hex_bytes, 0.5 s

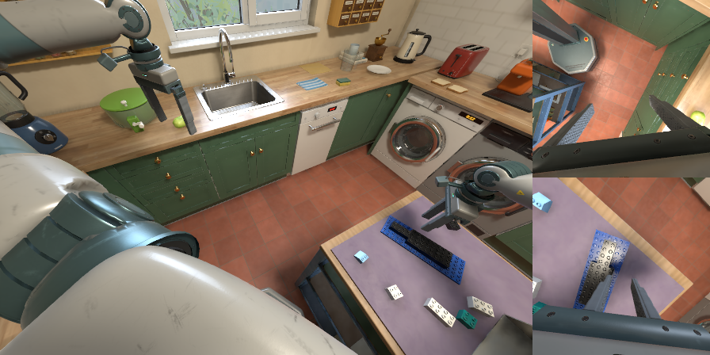R 581 600 281, -1 100 0, 53 0 85, 45. L -290 333 497, 0 100 0, -86 0 51, 128. Base. Camera 1538, 0 78 63, 100 0 0

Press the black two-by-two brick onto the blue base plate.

418AB083E80D7EC4AFA54800800800800800800000800800800
